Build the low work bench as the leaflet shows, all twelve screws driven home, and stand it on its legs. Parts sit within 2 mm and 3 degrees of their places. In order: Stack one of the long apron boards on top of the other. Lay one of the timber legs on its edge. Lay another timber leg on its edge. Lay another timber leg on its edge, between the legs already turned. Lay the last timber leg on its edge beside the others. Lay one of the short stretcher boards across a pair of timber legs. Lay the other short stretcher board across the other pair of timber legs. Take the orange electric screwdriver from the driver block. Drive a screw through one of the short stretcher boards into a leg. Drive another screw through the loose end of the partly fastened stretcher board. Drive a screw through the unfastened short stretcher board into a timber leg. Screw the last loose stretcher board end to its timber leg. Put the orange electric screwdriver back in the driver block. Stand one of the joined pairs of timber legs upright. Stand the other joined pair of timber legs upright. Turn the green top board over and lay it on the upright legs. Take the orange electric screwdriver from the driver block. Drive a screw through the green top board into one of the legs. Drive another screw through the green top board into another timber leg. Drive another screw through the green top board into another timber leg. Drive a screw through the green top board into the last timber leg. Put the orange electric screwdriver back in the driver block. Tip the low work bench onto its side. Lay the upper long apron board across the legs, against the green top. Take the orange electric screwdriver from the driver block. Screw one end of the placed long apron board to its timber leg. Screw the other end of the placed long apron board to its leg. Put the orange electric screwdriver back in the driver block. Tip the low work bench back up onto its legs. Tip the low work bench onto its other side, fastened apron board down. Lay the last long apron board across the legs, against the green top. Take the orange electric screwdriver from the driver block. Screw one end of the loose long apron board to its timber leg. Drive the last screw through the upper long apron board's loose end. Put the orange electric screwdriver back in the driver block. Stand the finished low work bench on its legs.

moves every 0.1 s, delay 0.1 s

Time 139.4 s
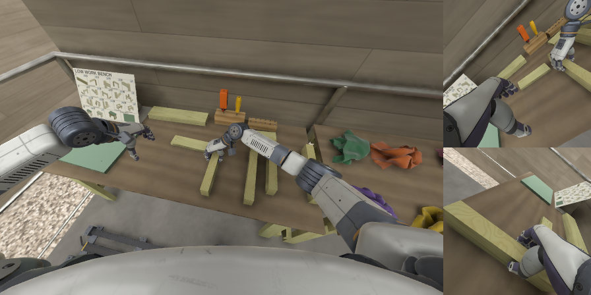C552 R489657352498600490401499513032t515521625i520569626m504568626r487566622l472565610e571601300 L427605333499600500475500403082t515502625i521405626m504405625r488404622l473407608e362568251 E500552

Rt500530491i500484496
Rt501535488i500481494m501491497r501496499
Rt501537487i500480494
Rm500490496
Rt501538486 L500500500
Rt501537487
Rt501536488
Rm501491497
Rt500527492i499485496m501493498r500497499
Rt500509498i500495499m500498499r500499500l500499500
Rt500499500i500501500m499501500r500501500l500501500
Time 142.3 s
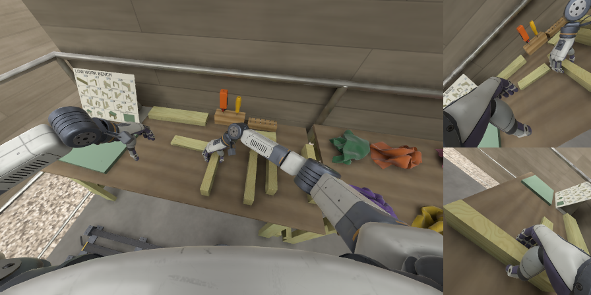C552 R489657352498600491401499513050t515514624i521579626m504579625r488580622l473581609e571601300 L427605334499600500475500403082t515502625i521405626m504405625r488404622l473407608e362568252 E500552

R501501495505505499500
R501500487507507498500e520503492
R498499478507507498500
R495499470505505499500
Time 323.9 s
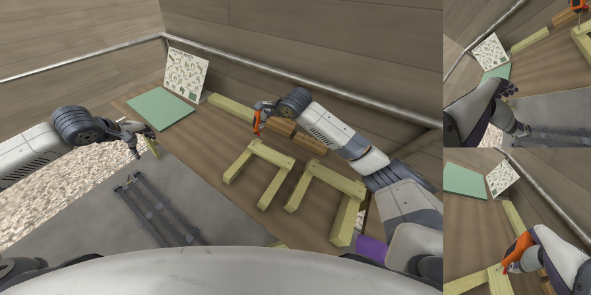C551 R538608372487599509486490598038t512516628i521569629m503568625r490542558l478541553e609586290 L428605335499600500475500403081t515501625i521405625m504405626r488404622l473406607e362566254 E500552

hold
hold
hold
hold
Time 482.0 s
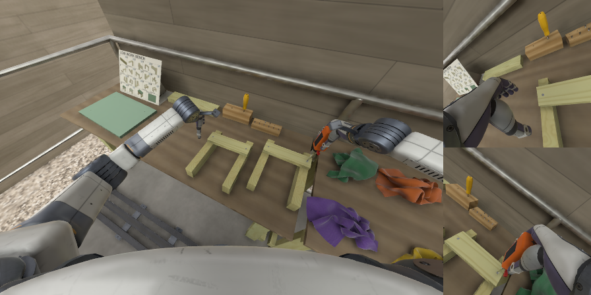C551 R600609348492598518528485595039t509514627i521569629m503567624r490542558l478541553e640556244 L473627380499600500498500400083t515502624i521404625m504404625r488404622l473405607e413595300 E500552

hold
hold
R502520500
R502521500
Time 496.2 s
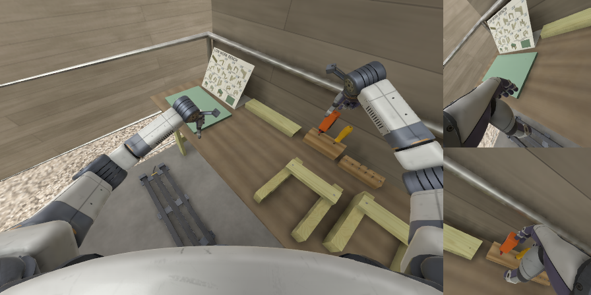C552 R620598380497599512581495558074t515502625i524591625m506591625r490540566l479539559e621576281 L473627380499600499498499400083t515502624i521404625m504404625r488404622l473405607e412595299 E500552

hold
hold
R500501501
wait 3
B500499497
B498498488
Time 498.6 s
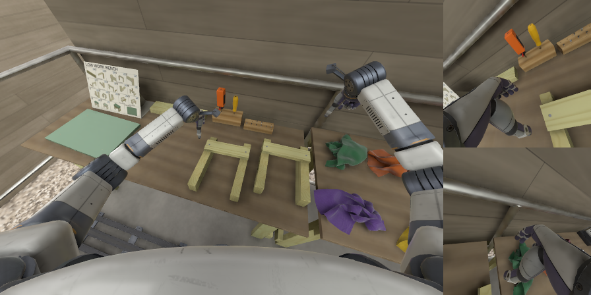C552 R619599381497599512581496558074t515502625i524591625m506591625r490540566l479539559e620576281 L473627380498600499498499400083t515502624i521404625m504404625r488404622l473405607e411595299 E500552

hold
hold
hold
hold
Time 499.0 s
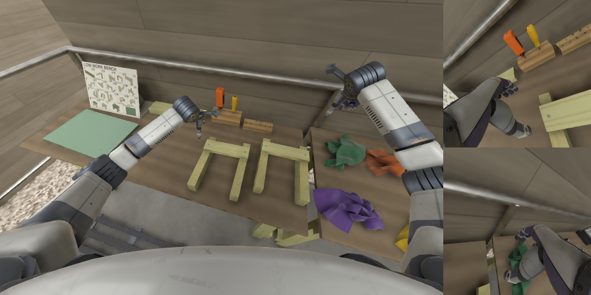C552 R620598381497599512581495558074t515502625i524591625m506591625r490540566l479539559e621576281 L473627380499600500498499400083t515502624i521404625m504404625r488404622l473405607e412595299 E500552

hold
hold
hold
Rt500498500i500502500m500501500r500499502
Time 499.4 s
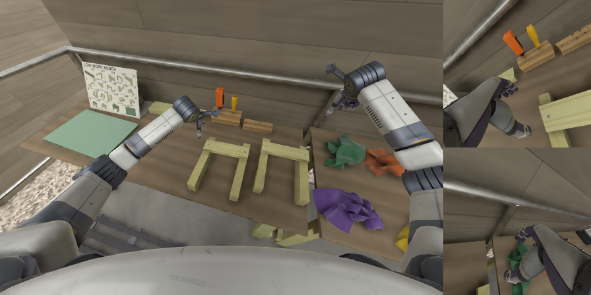C552 R620598381497599512581496558074t515502625i524591625m506591625r490540566l479539559e621576281 L473627380499600500498499400083t515502624i521404625m504404625r488404622l473405607e412595299 E500552

Rt500494500i499507500m499505500r500499516l501497507
Rt500489500i498511500m499511501r499512541l501502529
Rt500488498i497510499m498513500r495549552l497528546
Ri498507499m499510500r498565536l491557537
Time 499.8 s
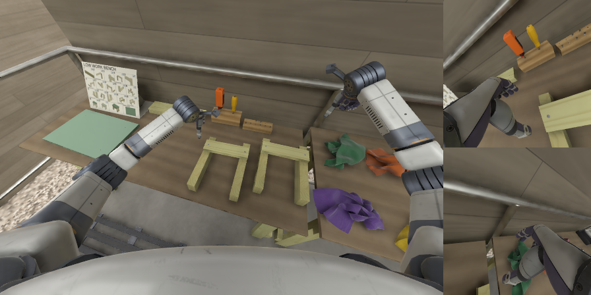C552 R620598381497599512581495558092t515494624i522602625m505599626r489544598l481537580e621576281 L473627380499600500498499400083t515502624i521404625m504404625r488404622l473405607e412595299 E500552

Rr499551511l492560512
Rr501520498l497533496
Rr501507498l501513494
Rt500504502i500497501m500498500r500499500l501501500 Lt500496500i500502500m500502500r500502500l500503501
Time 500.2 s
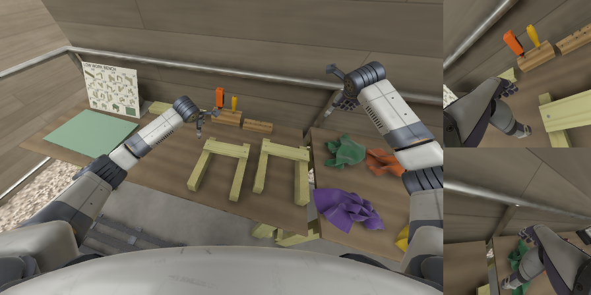C552 R620598381497599512581496558096t515488623i521606624m504606626r487603622l471599605e621576281 L473627380499600500498499400083t515502624i521404625m504404625r488404622l473405607e412595299 E500552

R497501498500498500500t500518502i500483502m500488500r500488500l501496502 L500500498500502500500t500487500i500512500m500512500r500511500l500512502
R492503495500495500500i500484501r500488500 L499501495500505500500t500487500i500512500m500512500r500511500l500512502
R483506490500490499500i500489500m500489500r500489500l500494503 L498502489500510500500t500488500i500511500m500512500r500511500l499505500
R475509485500485499500t500509500i500490500m500489500r500488500l500493503 L498503484500515500500t500492500i500503500m500502500l499501500
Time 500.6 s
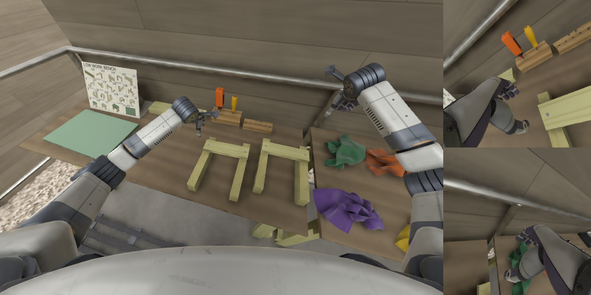C552 R617599379497599512579495562073t515505625i521590626m504595626r488593622l473596606e622576280 L473627378499600500493499400060t515490624i521415625m504415625r488414622l473417609e411595298 E500552

R465512480500480499500t500504500i500490500m500489500r500488500l500492502 L498505479500520500500t500501500i500501500m500501500r500501500
R460513475499476498500t500504500i500496500m500488500r500495500l500489501 L498507477500523500500t501492499i500505499m500503499r500503500l500502500
R457515473499474498500t500502500i500497500m500495500r500496500l500495500 L497507475500525500500t502473494i499516498m500510498
R457517472499473499500m500496500r500498500l500496500 L496506474500526499500t500497500i500502500m500501500
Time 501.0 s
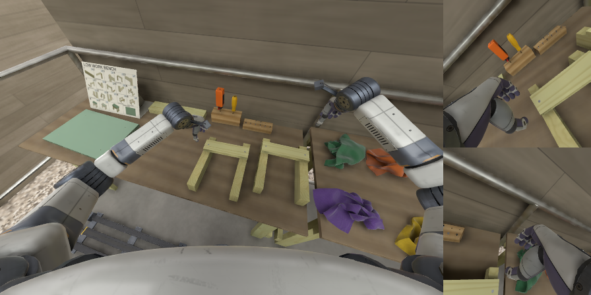C552 R603604371496599510557494582056t515510625i521581626m504581626r488582622l472584609e626578272 L472629370498600500465500406047t515482624i521421625m504420625r488419622l472418609e403595293 E500552

R458517472500474499500t500503500 L496505473499526499500t499509502m500499501
R458516472500474499500 L497506474499526500500t499515503
R458516473499473499500t501505499i500496499m500498499e508494485 L497507474499526500500
R457517473499473499500t500500499i500499500m499500500 L496507474500526500500
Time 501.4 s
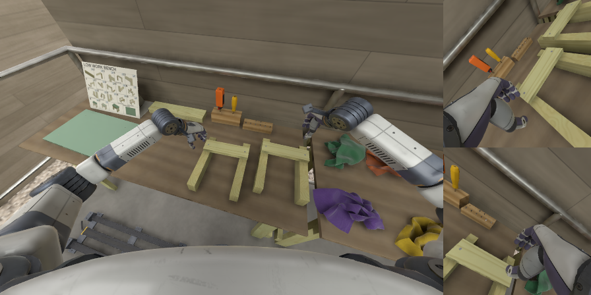C552 R586611359495600509524493597051t515513625i521579626m504579626r488580622l472582609e630578263 L471631359498600501434499425048t515484625i521421625m504421625r488420622l472418609e394594288 E500552

R458517474499474499500t500501500 L495506474500526499500
R458517474499474498500t500499500i500502500 L496506474499527500500
R458516475500474498500 L496506475499526500500
R457516475500473499500 L497506475500526500500
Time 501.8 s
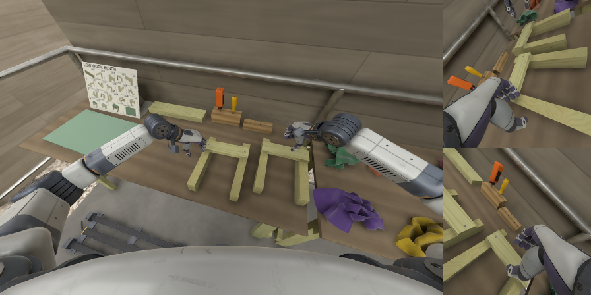C552 R568618348496600506487494599050t515514624i521579625m504579626r488580622l472582609e632577260 L470634348499600501411499455049t515485625i521421625m504421625r488420622l472418609e388592284 E500552

R457516474499474499500 L497507475500526500500
R457517472499474499500 L497507474499526500500
R456517471499474499500 L496506474499526500500
R457518471500474498500 L495506473499526500500
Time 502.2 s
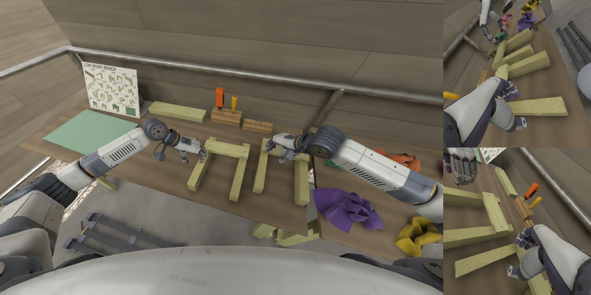C552 R551624336496600504452495587050t515514624i521579625m504579626r488580622l472582609e630581261 L468636338499600501401499489049t515485625i521421625m504421625r488420622l472418609e386591281 E500552

R455516472500473498500 L496505474500524500500
R455513474499474499500 L497504478500521500500
R454513474499474499500 L498503484499516500500
R455516474499474498500 L499502489499511500500
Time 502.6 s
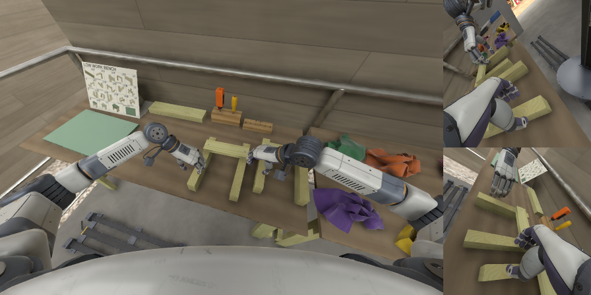C552 R533630325498600502423497564050t515514624i521579625m504579626r488580622l472582609e625587266 L467638328500600502402499521049t515485625i521421625m504421625r488420622l472418609e385591281 E500552

R458517475500475498500 L500501494500506500500
R464515478500479499500
R475511484499484499500
R483506490499489500500
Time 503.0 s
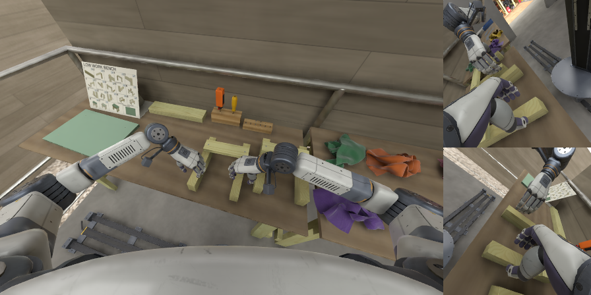C552 R517637315500600501407499536050t515514624i521579625m504579626r488580622l472582609e616595273 L467639325500600502404499529049t515485625i521421625m504421625r488420622l472418609e386591281 E500552

R491503495500494500500
hold
hold
R500506500 L500506500e501499502
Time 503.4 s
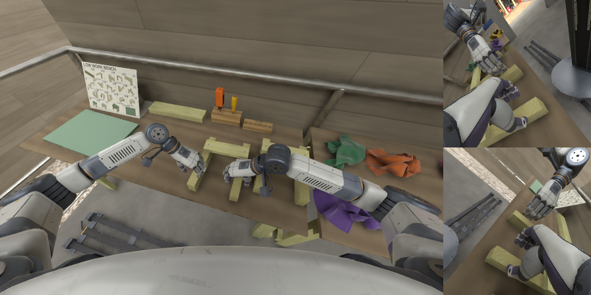C552 R514638313500600501404500528050t515514624i521579625m504579626r488580622l472582609e612597275 L467639325500600501404499529049t515485625i521421625m504421625r488420622l472418609e385591281 E500552

R500513500 L501513501
R500522500 L501521501
R500526500 L501525501
R500528500 L500527501
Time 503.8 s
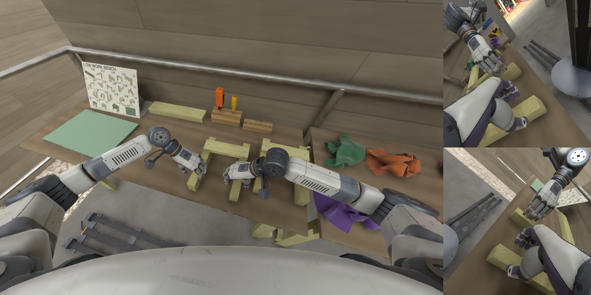C552 R514644313500600501404500529050t515514624i521579625m504579626r488580622l472582609e612598274 L467645326500600501404500529049t515485625i521421625m504421625r488420622l472418609e386592281 E500552

R500525500 L499525501
R499522501500501500500 L500522501
R500520501e498503499 L500519501
R500515501e499501500 L500515500
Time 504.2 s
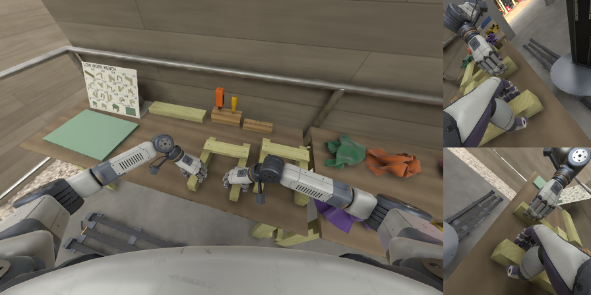C552 R514654313500600501404500529050t515514624i521579625m504579626r488580622l472582609e611601272 L467654326500600501404500529049t515485625i521421625m504421625r488420622l472418609e388596280 E500552

R501510501e500501499 L500510500
hold
hold
L500500500
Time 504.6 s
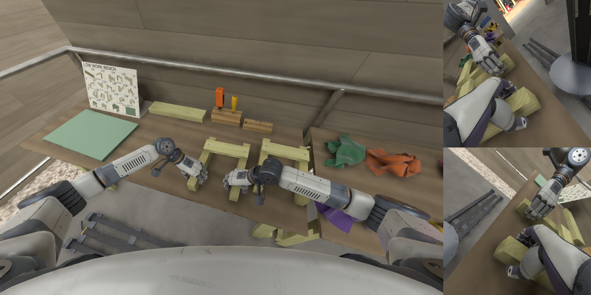C552 R514658313500600501404500529050t515514624i521579625m504579626r488580622l472582609e610602272 L467658326500600501404500529049t515485625i521421625m504421625r488420622l472418609e389597279 E500552

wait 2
Rt500512500i500488500m500488499r500488500l500488500 Lt500493500i500512500m500512500r500512500l500512500
hold
Rt500504500i500498500m501498500r500494500l500495500 Lt500493500i500505500m500506500r500506500l500505500
Rt501519495i500493498m501497498r500497499l500499500 Lt500498500i500497500m500498500r500499499l500503500
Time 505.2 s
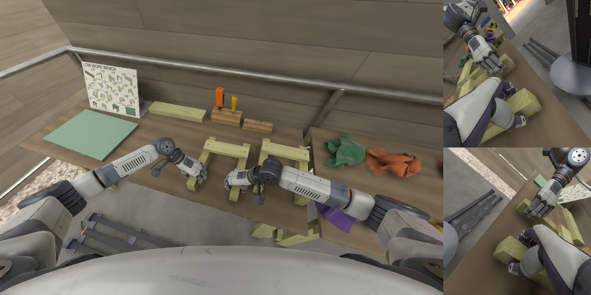C552 R514657313500600501404500529035t515521624i521571626m503571625r488571622l472572609e610602272 L467658326500600501404500529036t515480625i521429626m504429626r488429622l472428609e389598279 E500552

Rt504538485i499482494m501492496r500494498 Lt501480495i499510498m500506498r500504499l500505500
Rt506547476i499475491m500487495r501492498 Lt504462486i499522494m500513496r500506498
Rt505545478l500497500 Lt506450475i499529490m501517494r500507498l501504499
Rt506547477i500473491m500484496 Lt506451475i499527490m501515494r501507498l501504499
Rl501496500 Lt506452476m501516494
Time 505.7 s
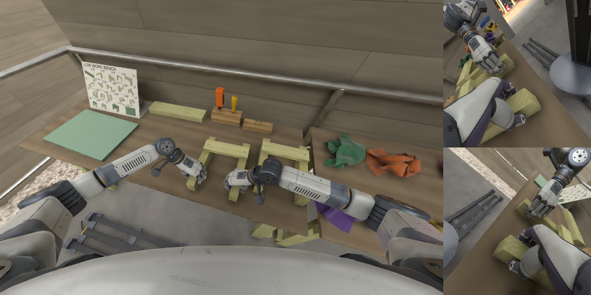C552 R514658313500600501404500529031t515525624i520571625m504571625r488571622l472572609e610602272 L467658326500600501404499529031t515477624i521431625m504430625r487430621l472430609e389597279 E500552

Rt505546477m501485495 Lt505457481i499524492m500514495r501506499l500503500
Rt504541482i499477493m501487496r500493498 Lt504463485i500521493m500512496r500505499
Rt503535487i499481495m500489497r500494498 Lt503471490i501517496m500510497r500503499l500502500
Rt502530489i499484495m500491497l500498499 Lt502479494i501512497m501508498
Rt501525493i500487497m500492498r500495499 Lt501487497i500508499m501505499r500502500
R499500499t501523493i500488497m500493498r500496499 L501500501t500490498i499506499m500504499r500501500l501501500
R498500498t501524493i500487497 L501499502500499500500t500487498i499507499m500505499
R497500497t502532489i499484496m500491497r500495499 L502499503t501479495i500510497m500507498r500502499
